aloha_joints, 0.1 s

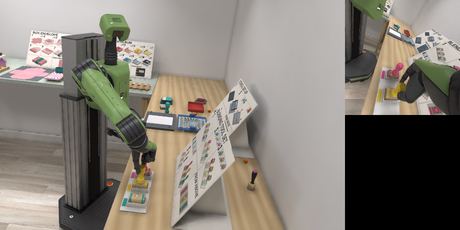R joints -44 133 63 83 63, 484 -424 99, -3 0 -100, 4 100 0, 12, tips 11 27 124, 18 64 125, 7 45 70, -11 42 62. Torso joints 514. Base. Camera 902 -1198 675, -35 85 -39, 90 42 10
[-0.770, 2.329, 1.099, 1.448, 1.091, 0.13, 0.011, 0.027, 0.124, 0.018, 0.064, 0.125, 0.007, 0.045, 0.070, -0.011, 0.042, 0.062, 0.514, 0.000, 0.000, 0.000]

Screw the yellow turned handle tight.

[-0.770, 2.329, 1.099, 1.447, 1.092, 0.00, 0.020, 0.041, 0.120, 0.017, 0.052, 0.121, 0.007, 0.045, 0.070, -0.011, 0.042, 0.062, 0.514, 0.000, 0.000, 0.000]
